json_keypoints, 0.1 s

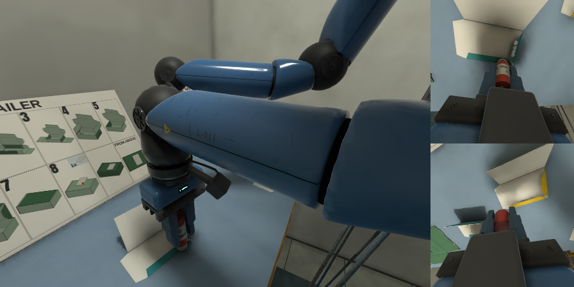R 479 71 90, 1 10 -99, -11 -99 -10, 26. L 352 177 43, 1 -5 -100, -11 -99 5, 24. Base. Camera 131 363 321, 55 -75 -35, -81 -59 -2
{"right": {"points": [478.4, 59.1, 208.9, 481.8, 94.2, 91.9, 476.9, 48.5, 87.1]}, "left": {"points": [350.4, 182.2, 162.8, 349.1, 154.5, 43.9, 354.0, 198.5, 41.9]}, "base": [0.0, 0.0, 0.000]}

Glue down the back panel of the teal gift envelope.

{"right": {"points": [480.5, 64.7, 201.6, 482.2, 86.6, 83.2, 480.1, 66.8, 81.2]}, "left": {"points": [352.6, 197.8, 154.6, 351.7, 183.2, 35.1, 353.9, 203.0, 34.3]}, "base": [0.2, 0.2, 0.001]}
